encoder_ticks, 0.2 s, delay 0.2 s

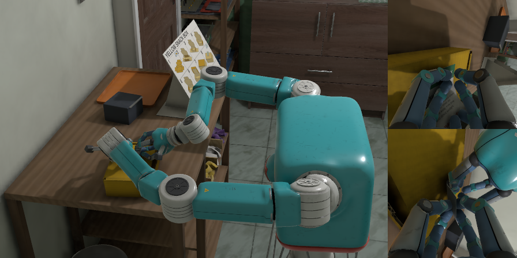R joints 95 32 -77 106 34 -97 138, 570 -55 94, 86 -12 -49, 30 -67 68, 8, tips 0 -9 121, 12 0 122, 0 12 122, -8 0 121. L joints 89 25 -61 53 -69 56 4, 631 -53 79, 16 -76 -63, 79 -29 54, 10, tips 0 14 123, 10 0 122, 0 -10 122, -14 0 123. Torso joints 325. Base. Camera 158 1238 953, 15 -85 -51, -99 -17 -2
3129,2413,1168,3250,2432,948,3615,8,0,-9,121,12,0,122,0,12,122,-8,0,121,3059,2327,1359,2648,1264,2683,2090,10,0,14,123,10,0,122,0,-10,122,-14,0,123,325,0,0,2048

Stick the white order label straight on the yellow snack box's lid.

3129,2414,1169,3252,2433,946,3616,18,0,-18,124,14,0,122,0,14,123,-16,0,124,3050,2323,1356,2646,1262,2680,2085,33,0,14,122,23,0,126,0,-32,127,-14,0,123,324,0,0,2048
